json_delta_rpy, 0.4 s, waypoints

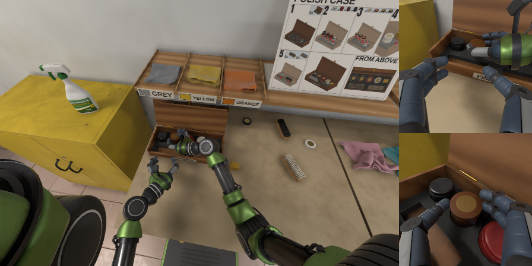R 558 206 857, 68 61 -40, 71 -69 16, 48, tips 0 -33 146, 12 31 147, -12 33 147. L 403 214 890, 92 21 -33, 22 -98 1, 56, tips 0 37 145, 12 -36 147, -12 -36 147. Base. Camera 104 12 1531, 59 9 -80, 14 -99 0

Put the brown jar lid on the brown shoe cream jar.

{"right": {"position": {"x": 0.0, "y": 0.0, "z": 4.0}, "rotation": {"roll": 0.1, "pitch": 0.0, "yaw": -0.4}, "grip": 0.36, "thumb": {"thumb_x": 0.0, "thumb_y": 1.9, "thumb_z": -0.4}, "index": {"index_x": 0.0, "index_y": 0.3, "index_z": 0.0}, "middle": {"middle_x": 0.0, "middle_y": -2.0, "middle_z": -0.2}}, "left": {"position": {"x": -0.5, "y": -0.3, "z": 0.6}, "rotation": {"roll": 0.1, "pitch": 0.0, "yaw": 0.0}, "grip": 0.45, "thumb": {"thumb_x": 0.0, "thumb_y": -0.5, "thumb_z": 0.1}, "index": {"index_x": 0.0, "index_y": 0.1, "index_z": -0.1}, "middle": {"middle_x": 0.0, "middle_y": -0.4, "middle_z": -0.2}}, "base": {"forward": 0.1, "left": 0.4, "turn_left": 0.0}}
